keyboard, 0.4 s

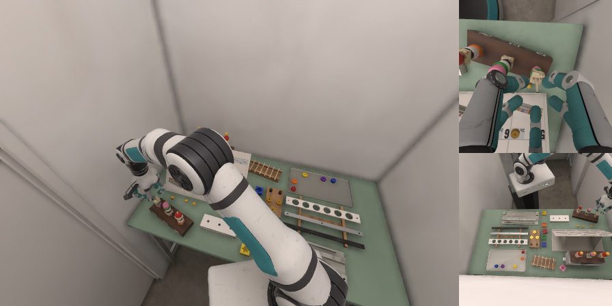R -336 708 449, 0 100 1, -36 -1 93, 42, tips 0 -29 147, 28 -9 146, 17 24 147, -17 23 147, -28 -9 147. Base. Camera 877, 0 72 70, 100 0 0

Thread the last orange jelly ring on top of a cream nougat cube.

> r12
